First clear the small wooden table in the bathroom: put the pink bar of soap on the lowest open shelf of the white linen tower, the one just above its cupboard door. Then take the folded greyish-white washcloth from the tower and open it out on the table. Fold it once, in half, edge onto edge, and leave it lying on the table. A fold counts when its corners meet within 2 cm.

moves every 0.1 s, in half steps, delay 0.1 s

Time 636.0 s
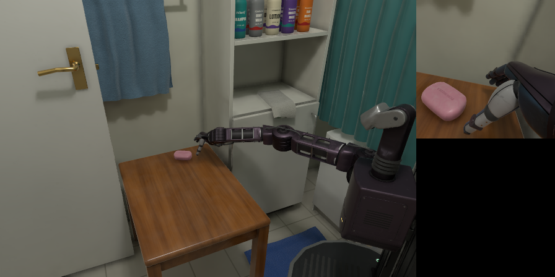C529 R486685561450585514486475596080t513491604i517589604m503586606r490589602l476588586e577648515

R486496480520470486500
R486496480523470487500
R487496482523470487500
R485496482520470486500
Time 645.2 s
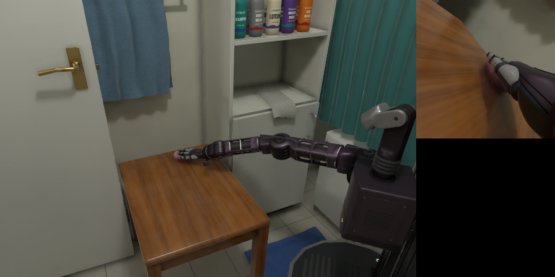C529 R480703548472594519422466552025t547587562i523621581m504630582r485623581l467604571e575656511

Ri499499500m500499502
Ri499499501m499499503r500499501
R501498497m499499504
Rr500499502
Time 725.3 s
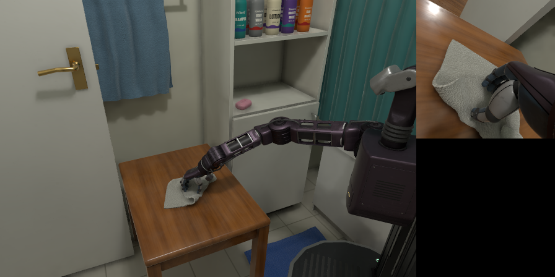C529 R484695491497600501403497526041t512512604i518567605m503566605r490567602l477569592e571634503

Rt500505500i500495500m500495500r500495500l500495500
R502504499i500495500m500495500r500495500l500495500
Rt500504500i500495500m500495500r500495500l500495500
Rt501500500i500495500m500495500r500495500l500495500
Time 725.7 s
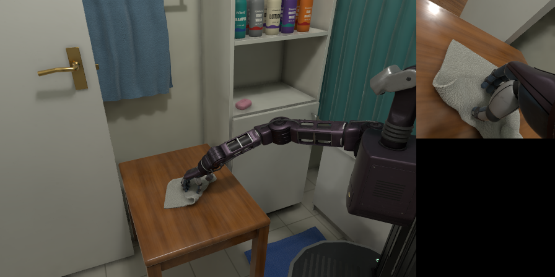C529 R484695491497600501403497526034t512515604i518562605m503561605r490561602l477562592e571634503

Ri500494500m500494500r500495500l500495500
Ri500494500m500494500r500495500l500495500
Ri500493500m500494500r500495500l500495500
Ri500493499m500494499r500495500l500494500
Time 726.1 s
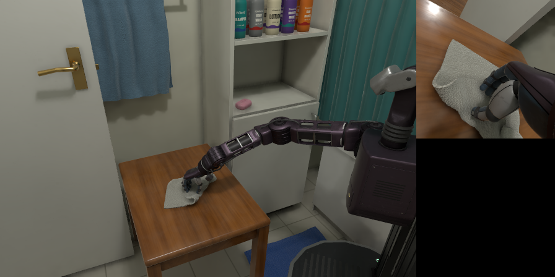C529 R484695491497600501403497526029t512514604i518557606m503556606r490554602l476556592e571634503

R502502499i500492499m500493499r500495500l500494500
Ri500493499m500494499r500495500l501494500
Ri500494500m500495500r500495500l501494500
R502504499i500494500m500495500r500495500l500494500
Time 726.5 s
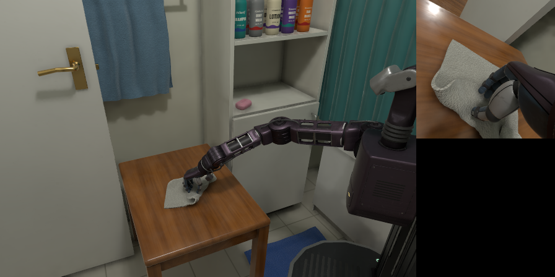C529 R484695491497600501403497526022t512514604i518549605m503549605r490547602l477548592e571634503

Ri500494500m500495500r500495500l500494500
Ri500493499m500494500r500495500l500495500
Ri500492498m500494499r500494500
Rm500493499
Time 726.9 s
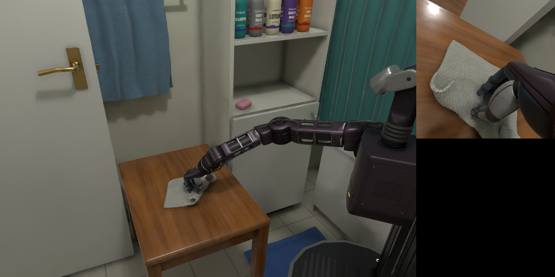C529 R484695491497600501403497526017t512514604i518544606m503544606r489541603l476541592e571634503

Rt500509500i499497499m500498499
Rt501514498i499496498m500498498
Rt501519497i499493497m500496498
R502502499t501517497i499493497
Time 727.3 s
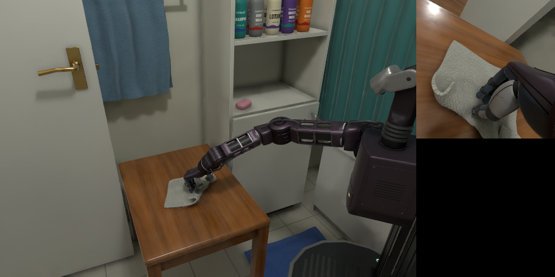C529 R484695491497600501403497526009t512518605i518539605m503541605r489538603l477540592e571634503

hold
Rt501509498m501496499
hold
hold
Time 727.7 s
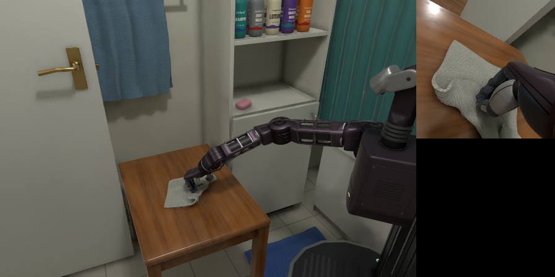C529 R484695491497600501403497526000t512529603i517536603m503537604r489538602l477540592e571634503

Rt502508498
R507502492
R521502479
R532502468
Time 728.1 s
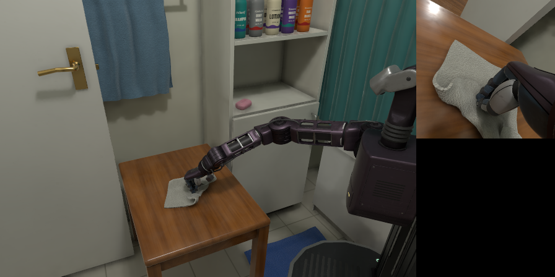C529 R485695490497600501403497526000t512531603i517537604m504536604r489538602l477540592e571634504

R536502462
R536502462
R536502462
R538502463
